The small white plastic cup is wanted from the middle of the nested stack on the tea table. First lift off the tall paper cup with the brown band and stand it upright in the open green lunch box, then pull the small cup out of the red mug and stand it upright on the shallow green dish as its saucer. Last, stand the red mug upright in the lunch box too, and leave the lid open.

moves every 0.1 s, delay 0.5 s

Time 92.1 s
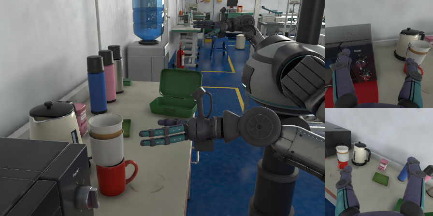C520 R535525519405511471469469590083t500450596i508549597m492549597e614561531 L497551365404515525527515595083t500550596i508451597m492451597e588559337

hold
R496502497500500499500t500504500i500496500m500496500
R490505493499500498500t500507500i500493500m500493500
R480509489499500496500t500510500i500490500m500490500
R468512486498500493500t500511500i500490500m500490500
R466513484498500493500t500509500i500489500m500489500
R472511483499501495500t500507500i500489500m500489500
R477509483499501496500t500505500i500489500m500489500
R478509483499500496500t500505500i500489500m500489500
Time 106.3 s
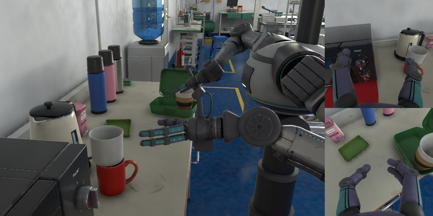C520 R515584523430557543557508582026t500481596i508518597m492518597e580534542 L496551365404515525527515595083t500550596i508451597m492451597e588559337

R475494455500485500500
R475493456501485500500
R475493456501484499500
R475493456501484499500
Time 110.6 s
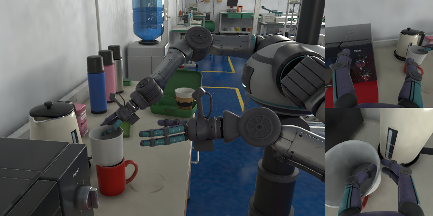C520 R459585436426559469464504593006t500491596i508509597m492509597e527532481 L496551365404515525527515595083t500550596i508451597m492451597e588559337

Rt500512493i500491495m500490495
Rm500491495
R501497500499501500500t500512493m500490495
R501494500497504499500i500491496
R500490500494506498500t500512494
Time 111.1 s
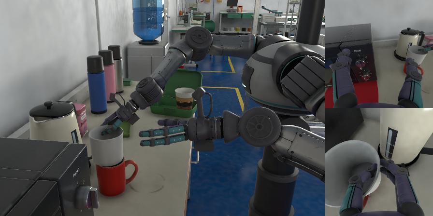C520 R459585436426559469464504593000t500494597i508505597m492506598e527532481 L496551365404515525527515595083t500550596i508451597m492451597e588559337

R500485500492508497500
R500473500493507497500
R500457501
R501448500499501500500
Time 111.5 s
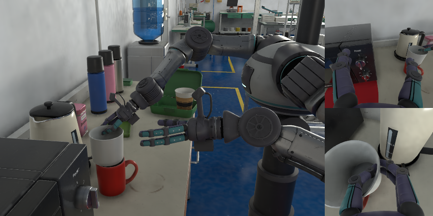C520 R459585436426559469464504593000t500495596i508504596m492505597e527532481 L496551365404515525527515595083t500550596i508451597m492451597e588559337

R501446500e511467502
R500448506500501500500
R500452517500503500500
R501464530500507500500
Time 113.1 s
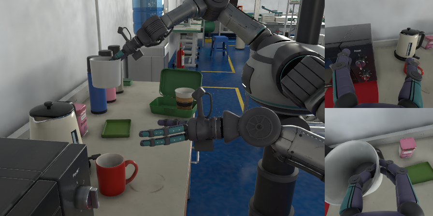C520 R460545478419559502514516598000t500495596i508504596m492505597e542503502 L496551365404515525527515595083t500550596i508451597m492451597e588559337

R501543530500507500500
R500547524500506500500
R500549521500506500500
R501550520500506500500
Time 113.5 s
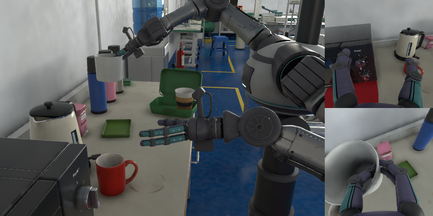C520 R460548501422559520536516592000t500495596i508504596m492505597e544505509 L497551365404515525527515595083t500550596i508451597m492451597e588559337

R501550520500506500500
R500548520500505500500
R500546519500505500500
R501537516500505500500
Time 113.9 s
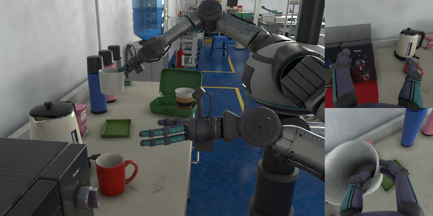C520 R461569517425559531548516586000t500495596i508504596m492505597e540518514 L496551365404515525527515595083t500550596i508451597m492451597e588559337

R501526511
R501515506500501500500
R500506502500501500500
hold
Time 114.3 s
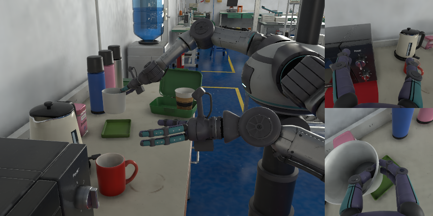C520 R461588525428559536554516583000t500495596i508504596m492505597e537530514 L496551365404515525527515595083t500550596i508451597m492451597e588559337

hold
hold
hold
R501504500
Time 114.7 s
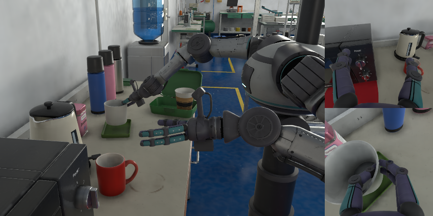C520 R461601530430559540558516580000t500495596i508504596m492505597e535541512 L496551365404515525527515595083t500550596i508451597m492451597e588559337

R501510500501499499500
R500513500
R500514500500499499500t500512493i500493497
R501512500
R501509500
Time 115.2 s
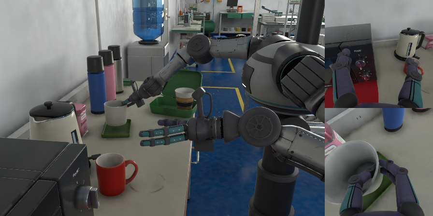C520 R461601530430559540559516580000t500495596i508504596m492505597e535541512 L496551365404515525527515595083t500550596i508451597m492451597e588559337

R500504500
hold
hold
Rt500509495i500494497m500492496
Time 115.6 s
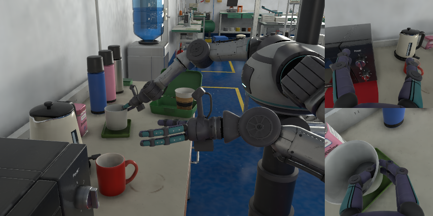C520 R461606530430560540558514580000t500495596i508504596m492505597e535546511 L496551365404515525527515595083t500550596i508451597m492451597e588559337

Rt500503499i500498499m500497499
R500499500t500499500i500501500m500501500
hold
R500500501i500501500m500501500
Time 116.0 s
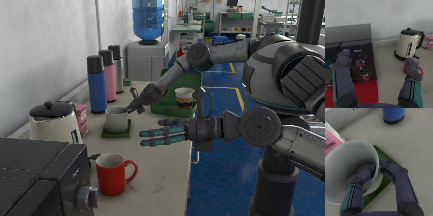C520 R461608530430560539558514580000t500495596i508504597m492505597e535548510 L496551365404515525527515595083t500550596i508451597m492451597e588559337

Rt500500499i500501500m500501500
Rt500497500i500503500m500503500
Rt500493500i500507500m500506500
Rt500490500i500510500m500509500
Rt500490500i500510500m500509500
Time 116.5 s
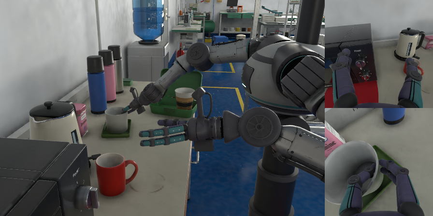C520 R461608530430560539558514580002t500493596i508506597m492507597e535548510 L496551365404515525527515595083t500550596i508451597m492451597e588559337

R502495499t500499500i500501500m500501500
R505487497t500499500i500502500m500501500
R508479492501499499500t500497500i500504500m500503500
R511474486501497499500t500492500i500508500m500508500
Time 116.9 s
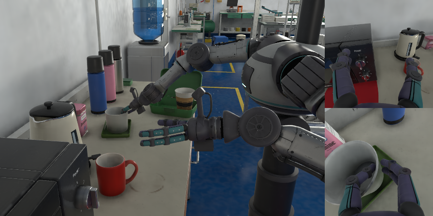C520 R461608530430560539558514580009t500489596i508509597m492510597e535548510 L496551365404515525527515595083t500550596i508451597m492451597e588559337

R511477476501493499500t500490500i500511500m500511500
R508485462501488498500t500489500i500512500m500512500
R505492451502484497500t500488500i500512500m500512500
R504495448502482496500t500488500i500512500m500512500
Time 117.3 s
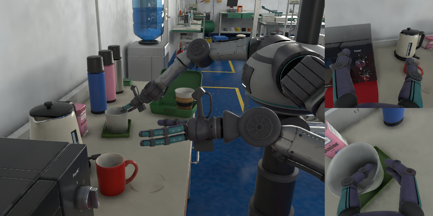C520 R463605529430560539558514581019t500484596i508515597m492515597e535545512 L496551365404515525527515595083t500550596i508451597m492451597e588559337

R505496448502482496500t500488500i500512500m500512500
R505495448502482496500t500488500i500512500m500512500
R504495448502482497500t500488500i500512500m500512500
R504495448502482497500t500490499i500510499m500511499
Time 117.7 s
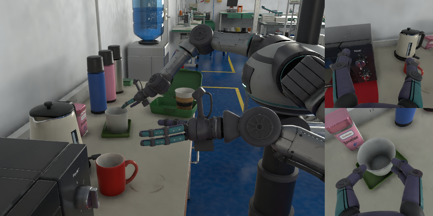C520 R467596513426561529543510590045t500471596i508528597m492528597e536532514 L496551365404515525527515595083t500550596i508451597m492451597e588559337

R504495448502482496500
R504495448502482496500t500497500i500503500
R504495448501482497500
R504495448501482497500
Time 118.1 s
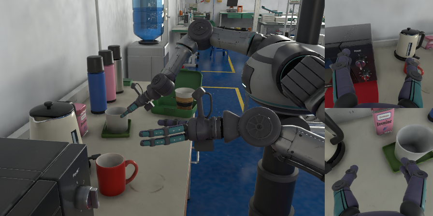C520 R468594492425564513521506598071t500458596i508541597m492541598e534528510 L496551365404515525527515595083t500550596i508451597m492451597e588559337

R504496449502482496500
R504495449502482496500
R504495449502482497500
R504495451502483497500
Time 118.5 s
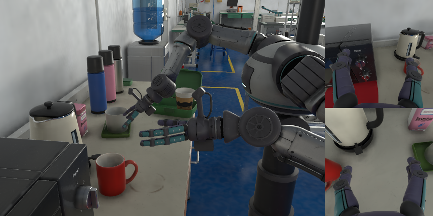C520 R470592469427568494494502600083t500450596i508549597m492549597e531524499 L496551365404515525527515595083t500550596i508451597m492451597e588559337

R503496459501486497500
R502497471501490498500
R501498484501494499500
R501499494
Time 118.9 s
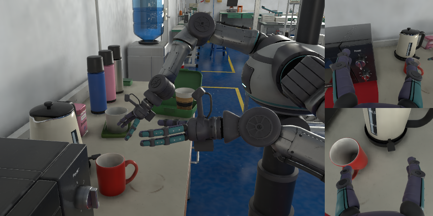C520 R471591446435573477467501594083t500450596i508549597m492550597e529521485 L496551365404515525527515595083t500550596i508451597m492451597e588559337

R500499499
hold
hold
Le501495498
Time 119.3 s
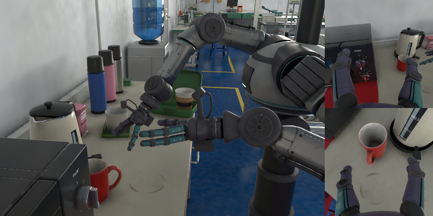C520 R473589430443575467450500587083t500450596i508549597m492550597e532519466 L496551365404515525527515595083t500550596i508451597m492451597e588559337

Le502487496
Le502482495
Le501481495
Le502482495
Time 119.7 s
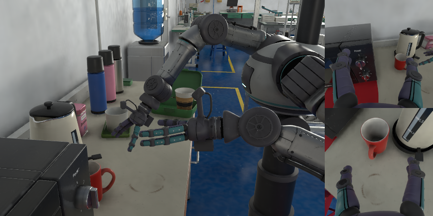C520 R473589429444576467449500586083t500450596i508549597m492550597e533519463 L496551365404515525527515595083t500550596i508451597m492451597e588559337

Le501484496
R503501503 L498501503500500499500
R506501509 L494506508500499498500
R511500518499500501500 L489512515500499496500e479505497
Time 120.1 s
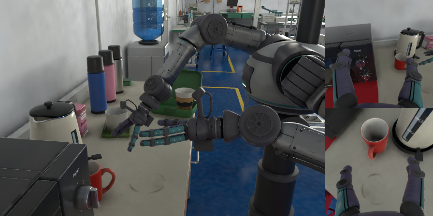C520 R473589429443576467449500586083t500450596i508549597m492550597e533519463 L496551365404515525527515595083t500550596i508451597m492451597e589554335

R517500526498499502500 L483519523501498493500e467502495
R521499532498498502500 L479524529501497490500
R525499536498498502500 L477526531500497489500
R527499537498498503500 L476526531500497490500
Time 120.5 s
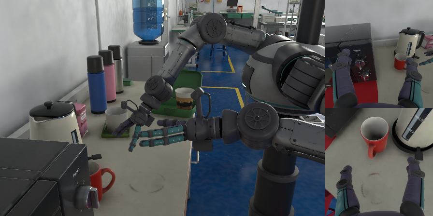C520 R474589431443576467449500586083t500450596i508549597m492550597e532519468 L495552366405516525527514595083t500550596i508451597m492451597e587549333

R526500538498498503500 L476526531500497490500e429448517
R525500538498498502500 L476527532501497490500
R524500535498498502500 L475528534501497489500
R520500528499498502500 L475528534501497489500
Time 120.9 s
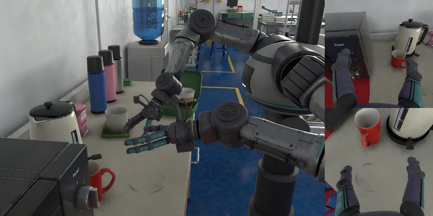C520 R481589442442573464448500585083t500450596i508549597m492550597e530519487 L488561376406527522526510596083t500550596i508451597m492451597e574549332

R514500520499499501500 L476528533501498489500
R508500512 L477527532501498490500
L478525530501497491500
R501500501 L481521526501498492500
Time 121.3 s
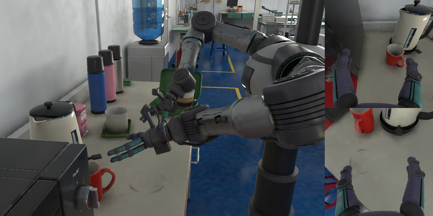C520 R494589460440569460445501584083t500450596i508549597m492550597e538523515 L476575392411543518522506597083t500550596i508451597m492451597e539528343

L487514519500499494500
L493508511500499496500
L497503504
hold
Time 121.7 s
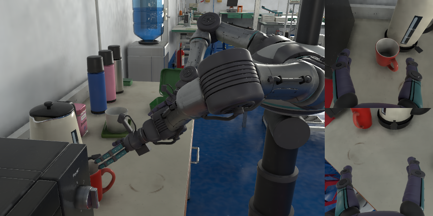C520 R498589466440568459444501583083t500450596i508549597m492550597e543524521 L467586404417554515520502598083t500550596i508451597m492451597e525527357

hold
hold
hold
hold
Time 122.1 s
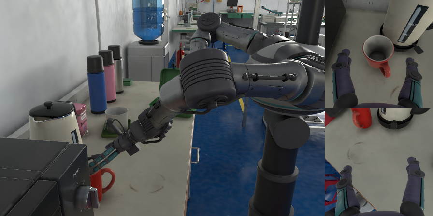C520 R498589466440568459444501583083t500450596i508549597m492550597e543524521 L462591412422561514518500598083t500550596i508451597m492451597e518530369

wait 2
L497504500
L492509501
L488514503
L485517504
L483518503
L484517503
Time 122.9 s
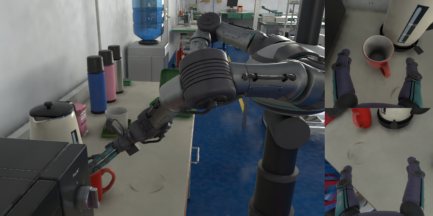C520 R498589466440568459444501583083t500450596i508549597m492550597e543524521 L461592411422561514517500598083t500550596i508451597m492451597e518530370

L488514502
L492510502
L496505501
L499501500
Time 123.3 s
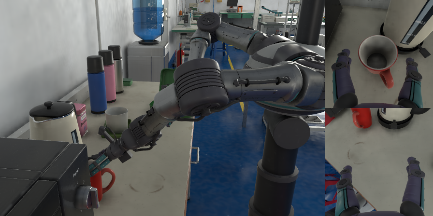C520 R498589466440568459444501583083t500450596i508549597m492550597e543524521 L456598413422561514517500598083t500550596i508451597m492451597e517535373

hold
hold
L500500500t500496500i500504500m500504500
Lt500495500i500505500m500505500
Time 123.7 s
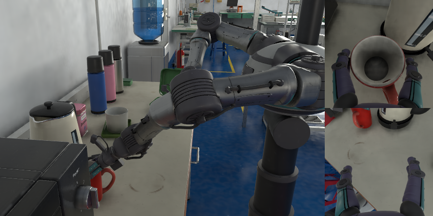C520 R498589466440568459444501583083t500450596i508549597m492550597e543524521 L451604414422561514518500598083t500550596i508451597m492451597e515541379

L500501500t500495500i500505500m500505500
Lt500496500i500504500m500504500
Lt500496500i500505500m500505500
Li500505500
Lt500496501i500504501m500504501
Lt500485502i500512502m500512502
Lt500474501i500520502m500520502
Lt500472501i500523502m500523502
